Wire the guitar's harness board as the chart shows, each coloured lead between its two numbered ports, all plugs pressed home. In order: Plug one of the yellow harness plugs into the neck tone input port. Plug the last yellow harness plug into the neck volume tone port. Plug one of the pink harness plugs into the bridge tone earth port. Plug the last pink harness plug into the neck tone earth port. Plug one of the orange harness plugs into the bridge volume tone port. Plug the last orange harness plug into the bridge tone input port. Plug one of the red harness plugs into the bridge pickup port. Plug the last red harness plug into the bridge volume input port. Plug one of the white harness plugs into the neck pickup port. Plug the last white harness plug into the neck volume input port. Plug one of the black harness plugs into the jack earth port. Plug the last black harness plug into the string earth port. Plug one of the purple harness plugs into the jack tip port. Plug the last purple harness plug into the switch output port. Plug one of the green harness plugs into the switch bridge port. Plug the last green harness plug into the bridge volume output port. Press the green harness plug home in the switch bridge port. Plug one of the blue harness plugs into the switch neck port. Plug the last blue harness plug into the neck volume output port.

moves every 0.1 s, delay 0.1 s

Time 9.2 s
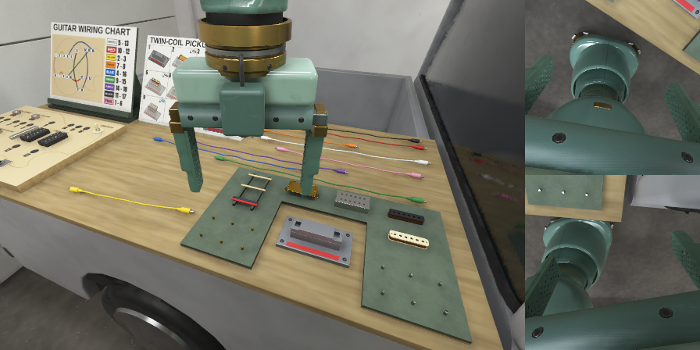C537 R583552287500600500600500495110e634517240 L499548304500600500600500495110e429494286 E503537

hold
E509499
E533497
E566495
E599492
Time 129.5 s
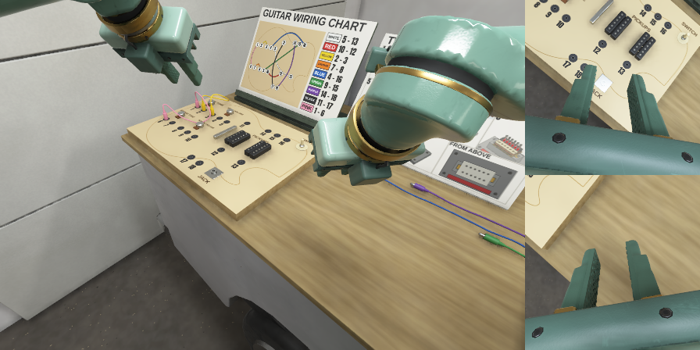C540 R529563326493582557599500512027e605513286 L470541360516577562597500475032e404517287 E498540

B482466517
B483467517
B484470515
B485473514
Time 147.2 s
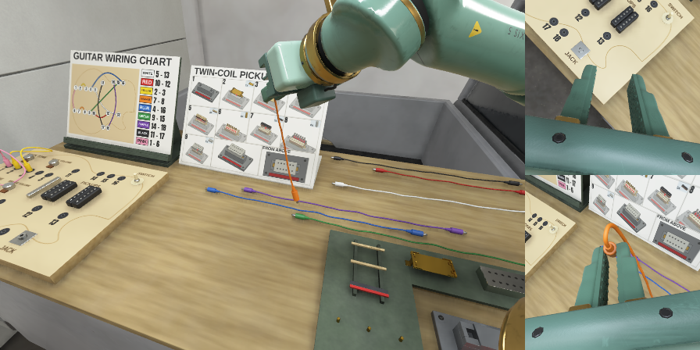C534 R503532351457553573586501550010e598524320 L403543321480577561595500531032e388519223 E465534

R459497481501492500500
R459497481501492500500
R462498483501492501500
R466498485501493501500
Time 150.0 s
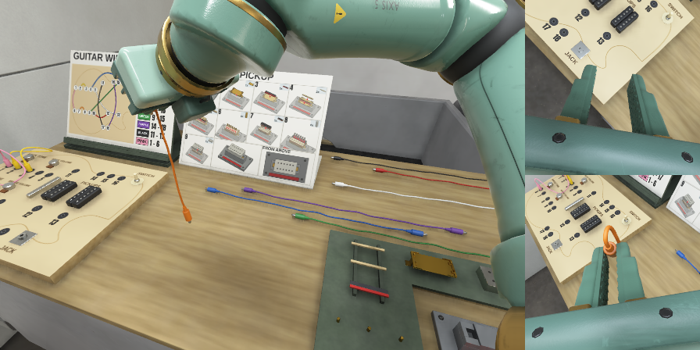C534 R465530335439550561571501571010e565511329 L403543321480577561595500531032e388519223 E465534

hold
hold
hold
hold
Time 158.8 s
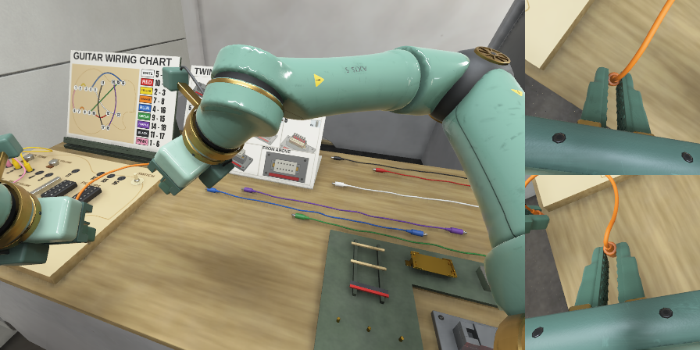C534 R466562329442575532546498589010e567525333 L433576318494582557599499511010e389533231 E465534

R502522496496493494500 L488497490500490501500
R502515497497495496500 L492497492500493500500
R501509498499497498500 L494498495500495500500
R500504499500499499500
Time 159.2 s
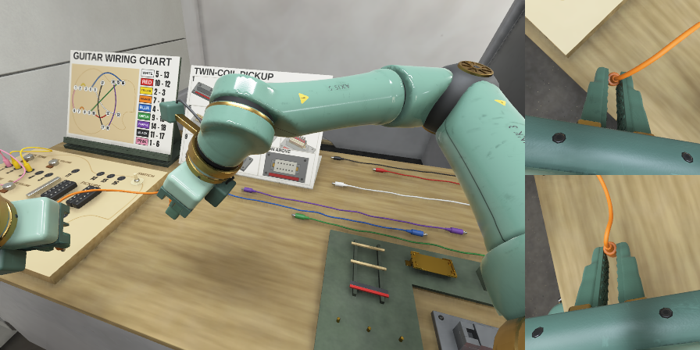C534 R467573328446581521536500593010e567529334 L427575313485582555596500527010e388529228 E465534

R500501499 L500499499
hold
hold
hold
B501502499
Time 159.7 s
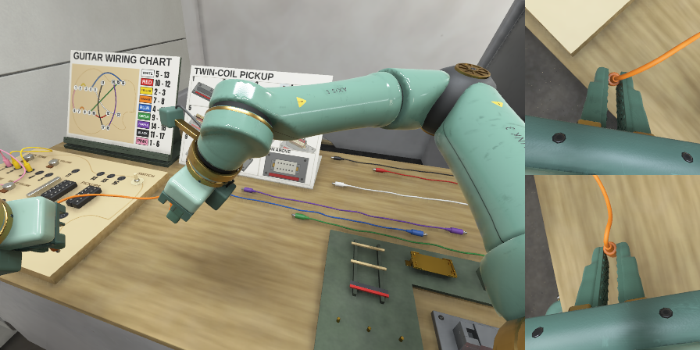C534 R467574327446582520535500594010e567529335 L426574313483582555596500529010e388529228 E465534

B502505498
B504508496
B506511494
B507515492
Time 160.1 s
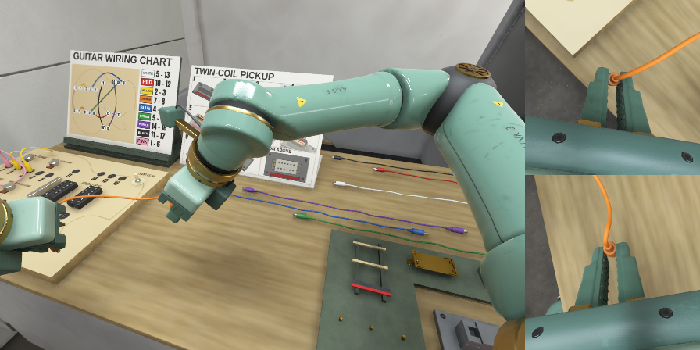C534 R467574328446582520535500594010e567529335 L426574313483582555596500529010e388529228 E465534

B509519490
B511522488
B512525486
B513529485
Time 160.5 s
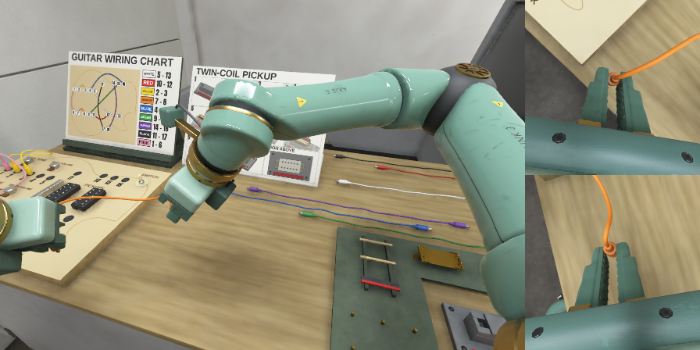C534 R467574328446582521535500594010e567529335 L426574313483582555596500529010e388529228 E465534

B515532484
B517534482
B518537480
B519539479
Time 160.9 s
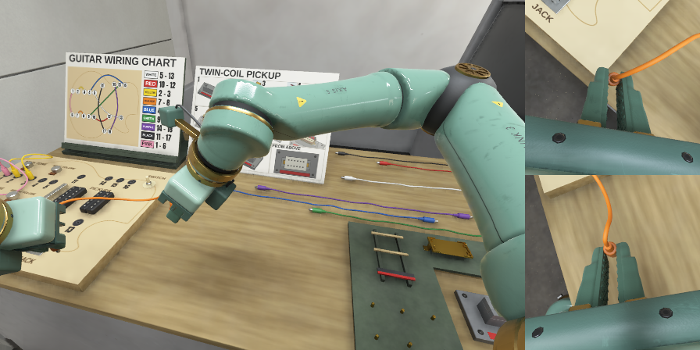C534 R467574328446582521535500594010e567529335 L426574313483582555596500529010e388529228 E465534

B520541478
B521544477
B523546476
B524547475
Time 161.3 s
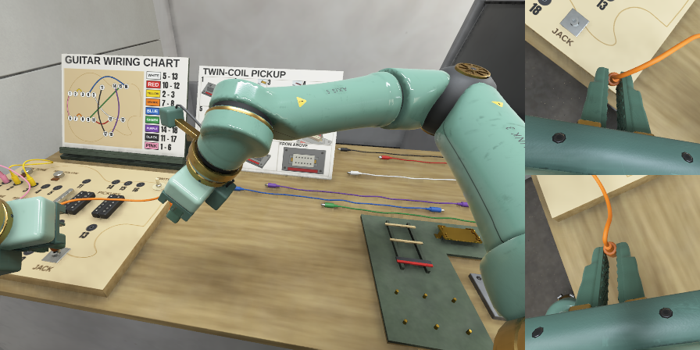C534 R467574327446582520535500594010e566529335 L426574313483582555596500529010e387529228 E465534

L500500500 B524549474
B525551473
B525551473
B526553472
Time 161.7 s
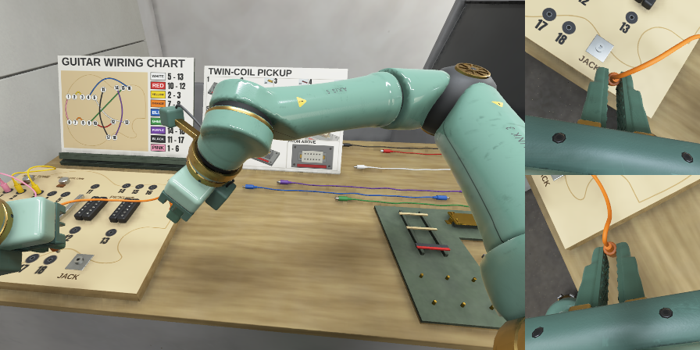C534 R467574328446582520535500594010e567529335 L426574313483582555596500529010e388529228 E465534

B527554472
B527554471
B527554471
B527555471
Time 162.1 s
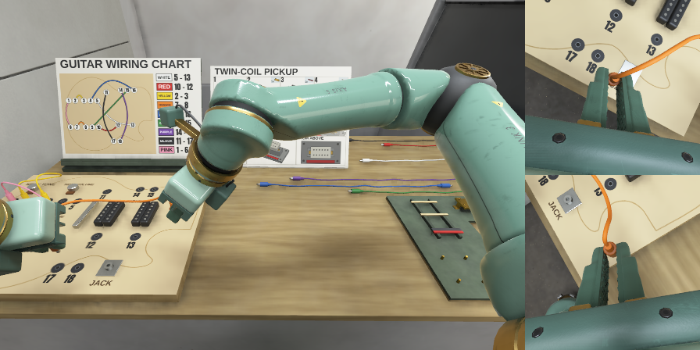C534 R467574327446582520535500594010e567529335 L426574313483582555596500529010e388529228 E465534

B527554471
B527553472
B527553472
B526552472
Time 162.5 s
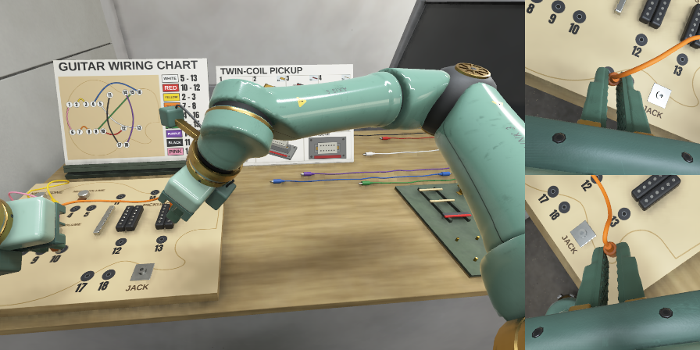C534 R467574327446582521535500594010e567529335 L426574313483582555596500529010e388529228 E465534

B525551473
B524550474
B523548475
B523547475
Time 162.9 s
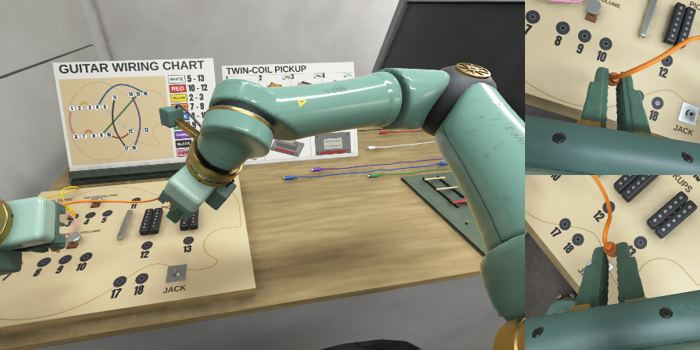C534 R467574328446582520535500594010e567529335 L426574313483582555596500529010e388529228 E465534

B522545476
B521543478
B520540479
B519537480
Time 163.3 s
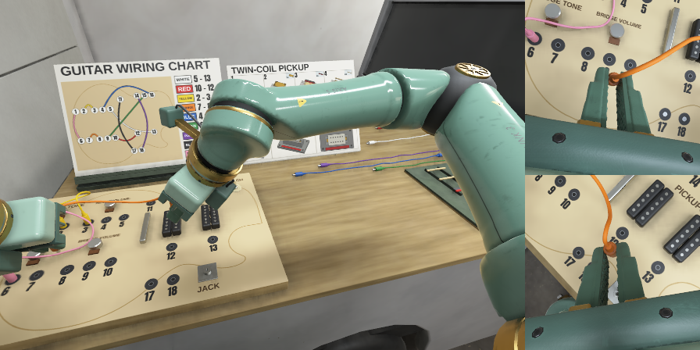C534 R467574327446582520535500594010e567529335 L426574313483582555596500529010e388529228 E465534

B517535481
B515532483
B514530485
B513526486
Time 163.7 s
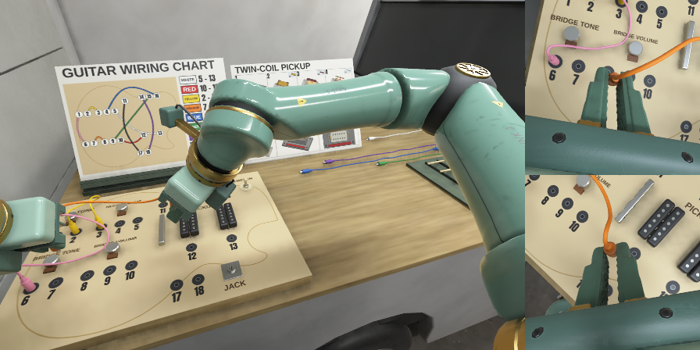C534 R467574327446582520535500594010e567529335 L426574313483582555596500529010e388529228 E465534

B511523488
B509520490
B508517491
B507513493
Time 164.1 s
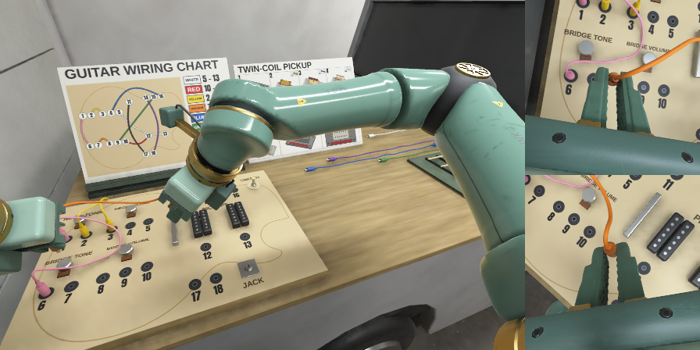C534 R467574327446582520535500594010e567529335 L426574313483582555596500529010e388529228 E465534

B505509495
B503506497
hold
hold
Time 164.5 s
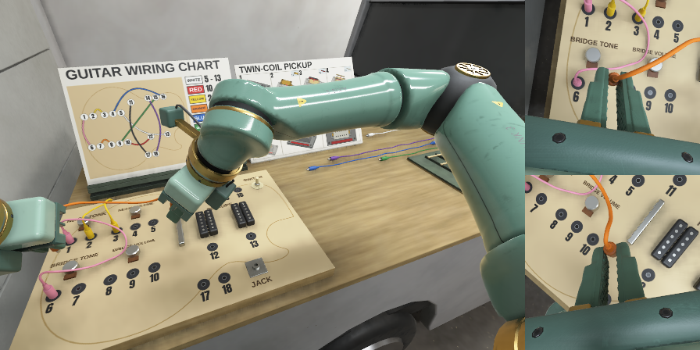C534 R467574327446582520535500594010e567529334 L426575313483582555596500529010e388529228 E465534

hold
hold
hold
E501500
E516504
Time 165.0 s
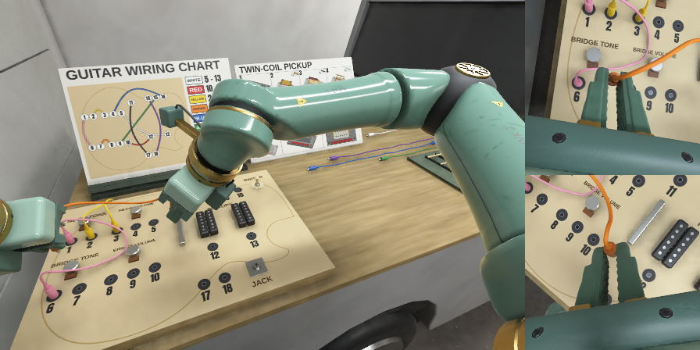C534 R467574327446582520535500594010e567529335 L426574313483582555596500529010e388529228 E465534

E544511
E578520
E602526
E608528
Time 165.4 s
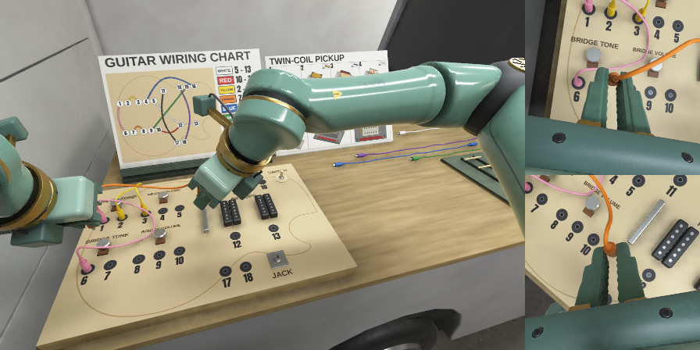C536 R482573332450582528549500587010e582528324 L440574323492582557599500514010e389528245 E474536

E595525
E564517
hold
hold
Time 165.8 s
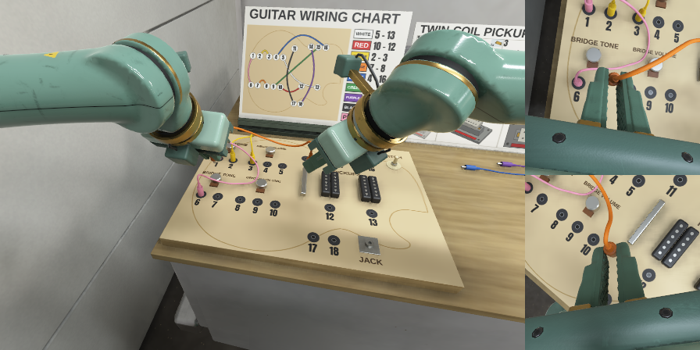C542 R526571332465582546580500560010e614526285 L484571341515582555596500473010e406526290 E497542

hold
hold
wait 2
L500502499
L500505499
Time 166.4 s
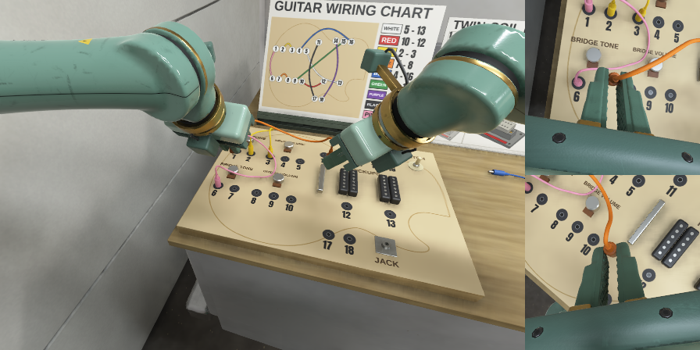C543 R531570331468582548582500557010e617526279 L489571342518582555595500469010e409525295 E500543

L499510500
L499514500
L499518499
L499522499
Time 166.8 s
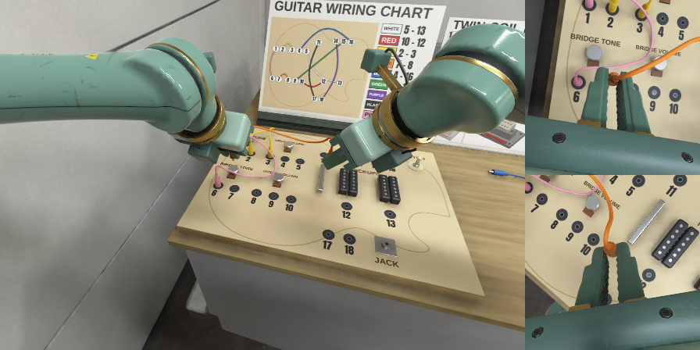C543 R531570331468582548582500557010e617526279 L489575342518582555595500469010e409528295 E500543

L499524499
L498523499
L499520499
L500516499
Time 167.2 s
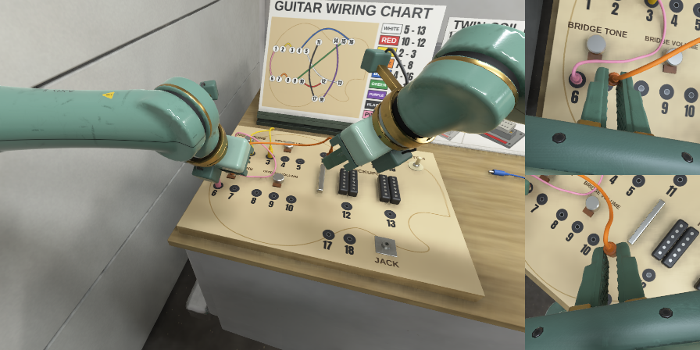C543 R531570331468582548582500557010e617526279 L488585342518582555595500469010e408534296 E500543

L500511499
L499507499
hold
L500500499
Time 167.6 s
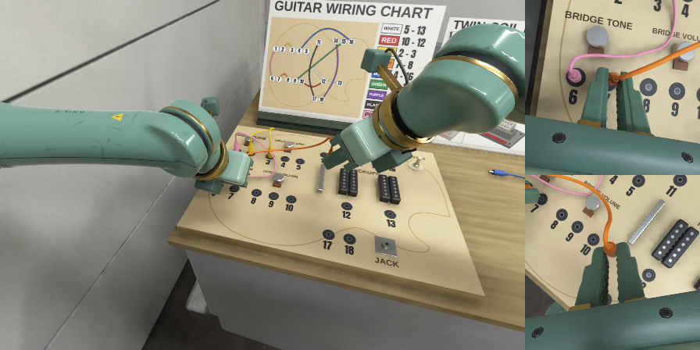C543 R531570331468582548582500557010e617526279 L488591342518582555595500469010e408538296 E500543

hold
hold
L500500499
L500501499
L500502500
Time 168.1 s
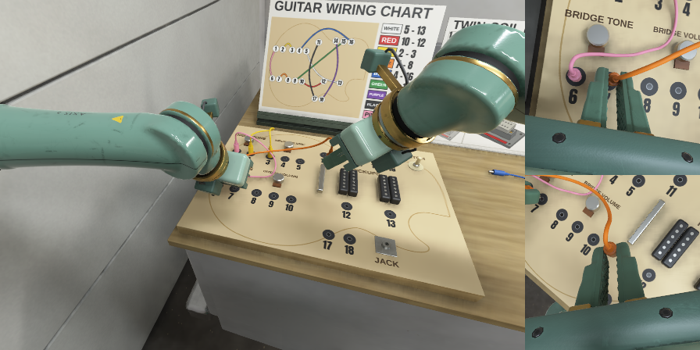C543 R531570331468582548582500557010e617526279 L488591342518582555595500469010e408538296 E500543

L500503500
L500503499
L499502499
L499502499
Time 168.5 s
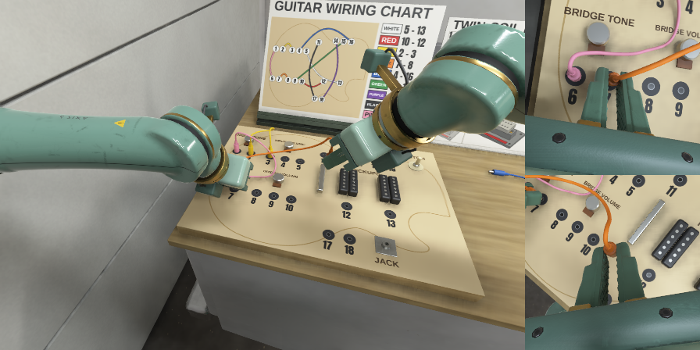C543 R531570331468582548582500557010e617526279 L488592342518582555595500469010e408539296 E500543

L500503500
L500503500
L500504500
L500505500
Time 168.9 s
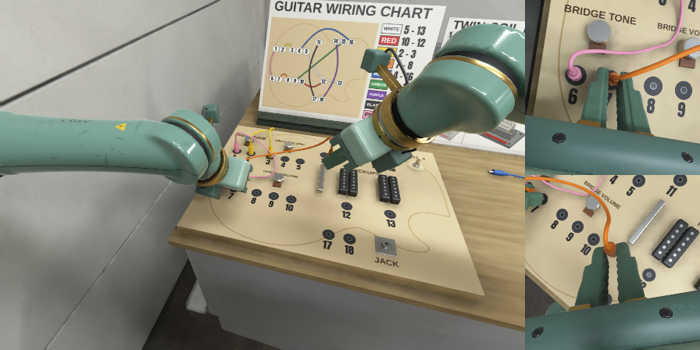C543 R531570331468582548582500557010e617526280 L488594342518582555595500469010e408539296 E500543

L500505500
L500506500
L500508500
L500508500
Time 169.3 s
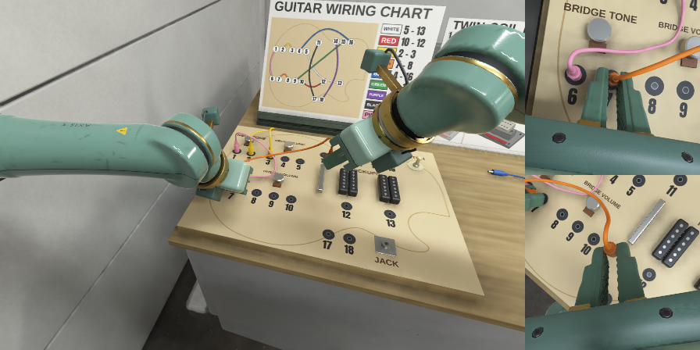C543 R531570331468582548582500557010e617526280 L488595342518581555595500469010e408540296 E500543

L500508500
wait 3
L500504500
L500503500
L500501500
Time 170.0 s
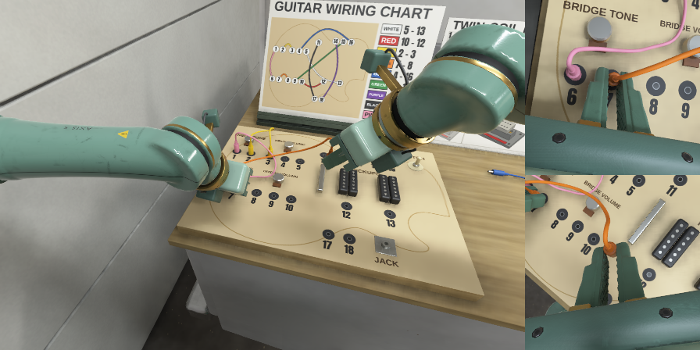C543 R531570331468582548582500557010e617526280 L488595342518581555595500469010e408541296 E500543

L500499500
L500498500
L500497500
hold
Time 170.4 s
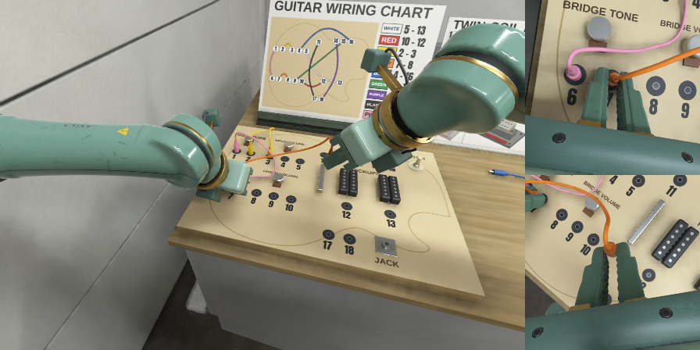C543 R531570331468582548582500557010e617526279 L488595342518582554595500469010e408541296 E500543

hold
L500498500
L500499500501499500515
L500500500501499500512
hold
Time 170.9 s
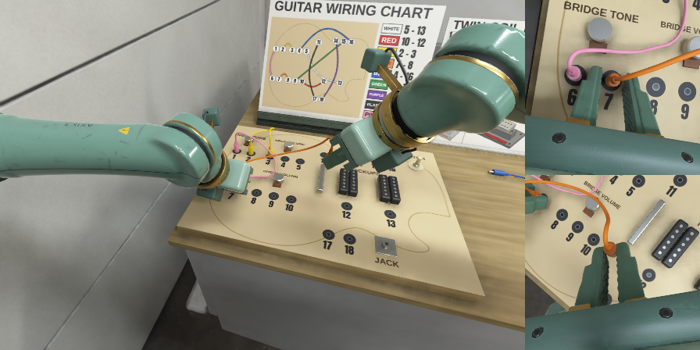C543 R531570331468582548582500557010e617526280 L488595342517582555595500469024e408540296 E500543

hold
hold
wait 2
L500497498
L499495496
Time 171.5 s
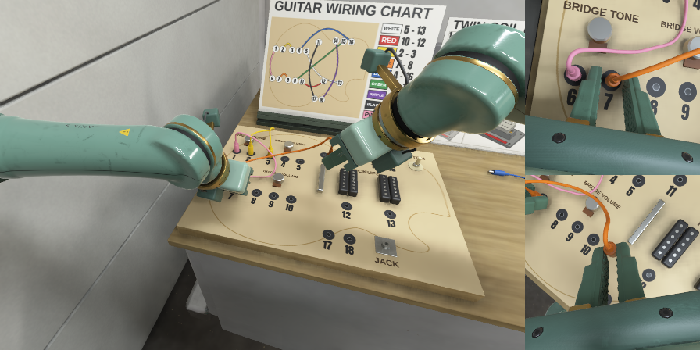C543 R531570331468582548582500557010e617526279 L488595342517582555595500469022e408541296 E500543

L498491494
L498488492
L497484491
L495481492500500500504
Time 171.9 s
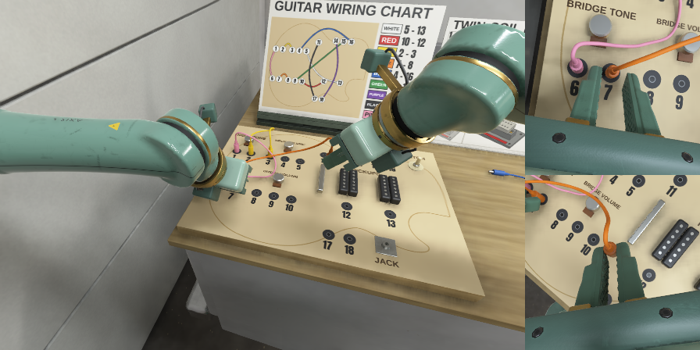C543 R531570331468582548582500557010e617526279 L487591339518582555595500469022e407538296 E500543

L493477496500501500500
L492474500
L491470507501501499500
L490468513502501499500
